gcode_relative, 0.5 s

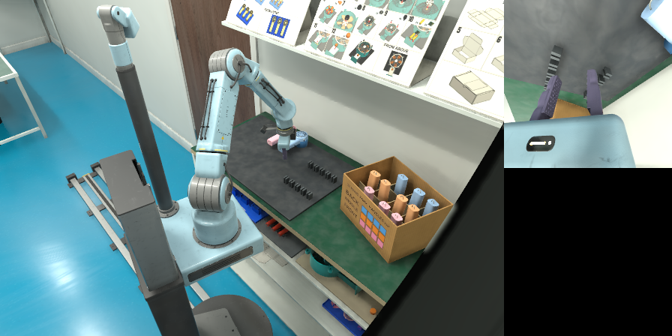R 478 236 133, 6 1 -100, 61 79 4, 42. Base. Camera -178 -881 1085, 32 71 -63, 89 -46 -7

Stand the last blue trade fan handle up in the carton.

G91 G1 X8.9 Y78.6 Z-23.8 A-9.6 B-12.6 C31.3 S42.1
